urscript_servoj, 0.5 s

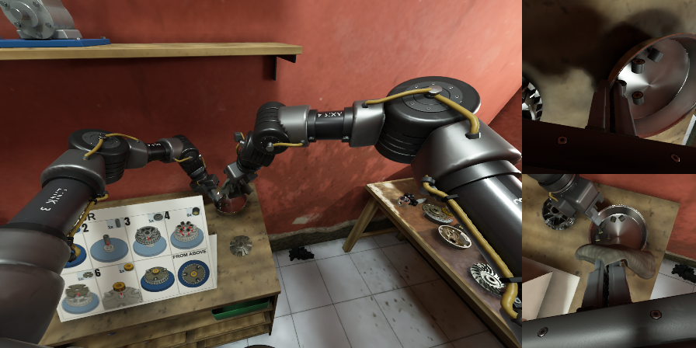R joints 109 -6 -105 84 -49 -4 135, 575 160 234, 38 43 -82, 76 -65 0, 3. L joints 93 29 -124 62 -49 31 134, 646 293 39, 2 -31 -95, 4 -95 31, 2. Torso joints 735. Base. Camera 135 12 623, 77 11 -63, 14 -99 0
servoj([1.9064, -0.1097, -1.8301, 1.4702, -0.8636, -0.0683, 2.3648]) # right
rq_move(248) # right
servoj([1.6305, 0.5106, -2.1626, 1.0840, -0.8506, 0.5390, 2.3375]) # left
rq_move(250) # left
set_torso([0.735])
set_base([0.000, 0.000, 0.0000])

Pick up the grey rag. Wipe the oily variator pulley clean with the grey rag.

rq_move(242) # right
servoj([1.6178, 0.5100, -2.1594, 1.0599, -0.8441, 0.5623, 2.3223]) # left
rq_move(255) # left
set_base([0.000, 0.000, 0.0001])
